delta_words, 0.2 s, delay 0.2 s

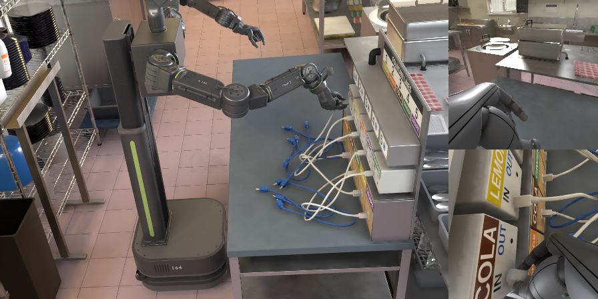R 363 980 1737, 80 40 46, -2 77 -64, 3, tips 9 30 104, 13 53 106, 6 38 53, -9 36 47, -18 35 43. L 81 950 2282, 41 76 -50, -78 0 -63, 17, tips 13 -19 104, 13 -60 105, 5 -37 62, -8 -34 56, -18 -33 50. Base. Camera 1178, -5 55 83, 100 9 0

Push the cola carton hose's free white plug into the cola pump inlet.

R left 8 up 2 near 4 tipaway 0 open 11t504490500i499505499m500499507r500499506l501499506 L right 0 tipaway 0t500500500i500501500m500500500r500500500l500500501 B500500500
